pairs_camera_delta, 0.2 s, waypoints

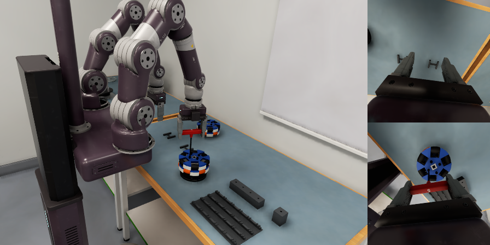R 30 48 1055, -4 91 41, 97 -6 23, 83. L -137 -34 1301, -5 91 41, -57 -36 74, 70. Base. Camera 669, 4 -91 -41

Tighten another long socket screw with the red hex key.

R: position x=+0 y=+0 z=+0 rotation rx=+1.1 ry=-25.1 rz=-11.2 grip=-10 | L: position x=+0 y=+0 z=+1 | base forward=+0 left=+0 turn_left=+0.0
